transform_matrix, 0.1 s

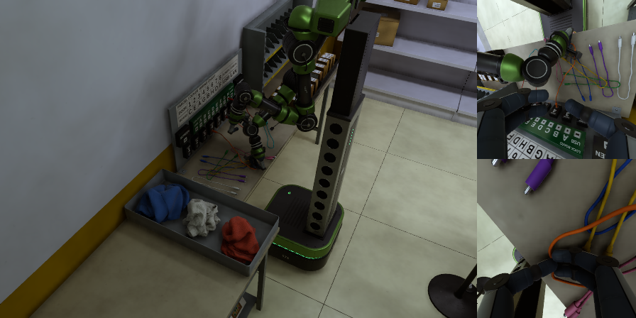R 232 244 4, 2 -3 -100, 90 -43 4, 0, tips 0 -8 128, 12 3 130, -12 3 130. L 300 322 314, 10 -46 -88, 24 87 -43, 22, tips 0 20 129, 12 -19 130, -12 -19 131. Base. Camera -429 1687 1490, 35 -66 -67, -88 -48 1
right matrix: 0.430 0.903 0.024 0.232 0.903 -0.429 -0.034 0.244 -0.020 0.036 -0.999 0.004; gripper: 0.000; thumb: 0.000 -0.008 0.128; index: 0.012 0.003 0.130; middle: -0.012 0.003 0.130
left matrix: -0.964 0.245 0.100 0.300 0.173 0.869 -0.463 0.322 -0.200 -0.430 -0.881 0.314; gripper: 0.022; thumb: 0.000 0.020 0.129; index: 0.012 -0.019 0.130; middle: -0.012 -0.019 0.131
base: 0.000 0.000 0.000

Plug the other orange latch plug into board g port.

right matrix: 0.429 0.903 0.022 0.228 0.903 -0.428 -0.030 0.246 -0.018 0.032 -0.999 0.002; thumb: 0.000 0.001 0.122; index: 0.012 -0.004 0.125; middle: -0.012 -0.004 0.126
left matrix: -0.964 0.245 0.101 0.300 0.173 0.869 -0.463 0.322 -0.201 -0.429 -0.881 0.314; thumb: 0.000 0.020 0.130
